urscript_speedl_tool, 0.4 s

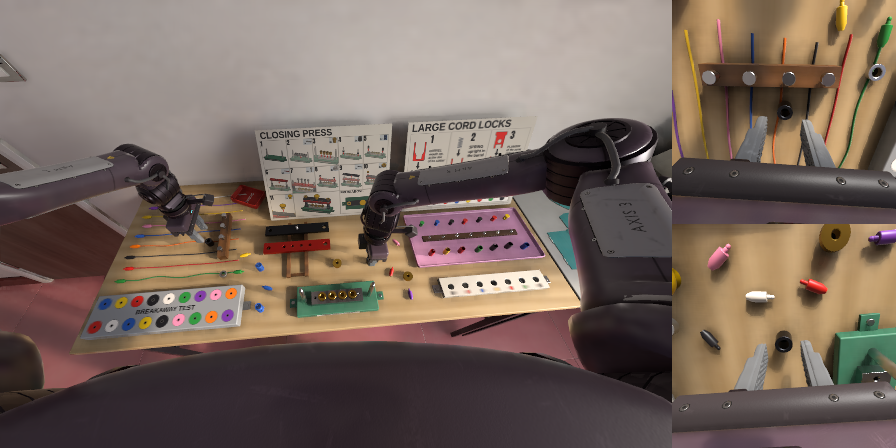R 107 647 312, 0 100 0, 8 0 -100, 37. L -422 623 379, 0 100 0, 9 0 -100, 38. Base. Head -2 56. Camera 693, 0 83 55, 100 0 0

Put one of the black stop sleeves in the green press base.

speedl(in_tool([0.000, -0.001, 0.035, 0.00, 0.00, 0.00]), a=5) # right
rq_move(170) # right
speedl(in_tool([0.000, 0.000, 0.000, 0.00, 0.00, 0.00]), a=5) # left
rq_move(168) # left
set_base([0.000, 0.000, 0.000])
set_head([0.00, 0.00])
